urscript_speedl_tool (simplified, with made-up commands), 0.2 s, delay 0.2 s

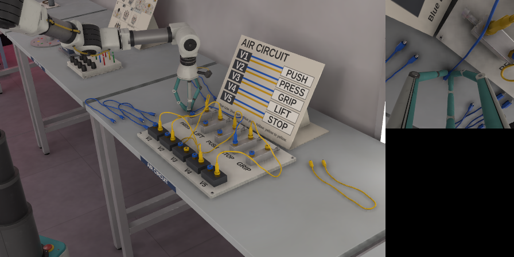R -84 898 1813, -8 99 12, -77 1 -63, 4, tips 0 -12 198, 5 5 197, -3 6 197. Base. Camera 902, -3 48 88, 100 7 0

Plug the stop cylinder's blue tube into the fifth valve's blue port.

speedl(in_tool([-0.015, -0.004, -0.120, 0.00, 0.00, 0.00]), a=5)
rq_move(212)
set_thumb([0.000, 0.000, 0.000])
set_index([0.004, -0.006, -0.001])
set_middle([-0.006, -0.006, 0.001])
set_base([0.000, 0.000, 0.00])
